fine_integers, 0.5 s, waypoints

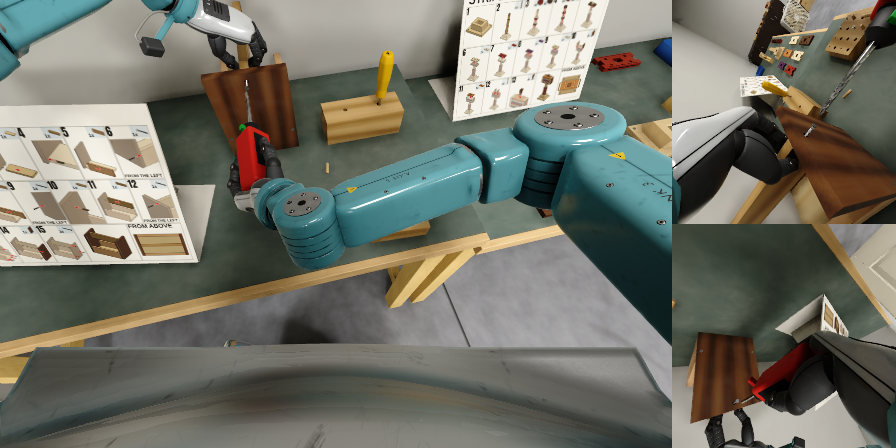R 446 132 995, 98 22 0, -16 69 -71, 36, tips 15 21 124, 21 71 125, 3 72 125. L 670 181 1000, 31 6 -95, -22 97 -1, 11, tips 15 -35 123, 21 -60 125, 5 -61 124. Base. Head 0 62. Camera 125 0 1363, 47 0 -88, 0 -100 0
44581,13189,99512,-7656,13939,-4394,3551,1488,2101,12433,2055,7142,12518,343,7164,12541,67010,18104,100000,-3183,28064,371,1126,1530,-3466,12314,2069,-6049,12452,504,-6135,12411,0,0,0,2,10838

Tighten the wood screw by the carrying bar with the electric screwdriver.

45781,13389,99312,-7824,14075,-4356,2064,1674,5596,11238,2008,4735,11717,399,5784,12057,66822,18108,99424,-3170,28158,473,0,2148,-7482,9946,1961,-3081,10943,510,-4771,11796,-24,0,-1,12,10828
